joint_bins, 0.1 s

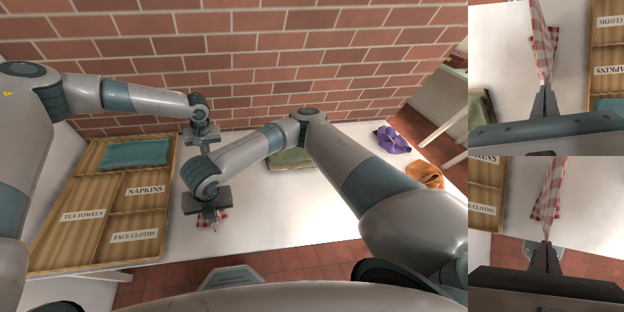R joints 73 7 -94 130 73 -96 118, 331 39 1013, 0 0 -100, 7 -100 0, 3. L joints 95 20 -113 99 91 -69 -98, 583 54 1010, -1 0 -100, -6 100 0, 3. Torso joints 857. Base. Head -7 51. Camera 133 -8 1576, 63 -7 -78, -11 -99 0

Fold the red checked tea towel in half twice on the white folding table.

129 135 128 130 128 129 123 0 127 123 129 120 130 127 126 4 128 128 128 128 128 128
